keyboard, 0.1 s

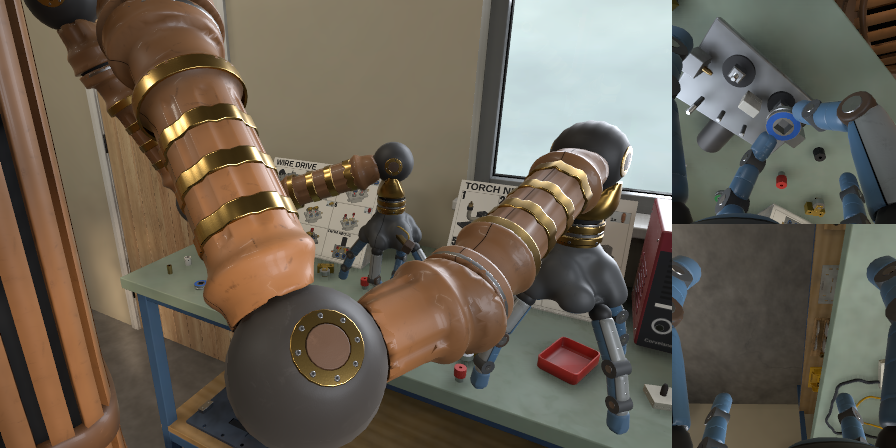R 290 399 519, 0 100 0, 96 0 27, 195, tips 0 -110 179, 109 0 179, 0 109 179, -109 0 179. L 110 493 909, -1 100 0, -54 0 -84, 31, tips 0 26 178, 116 0 177, 0 -25 178, -116 0 177. Base. Camera 606, 0 35 94, 100 1 0

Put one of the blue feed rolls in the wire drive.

L> f1 x15
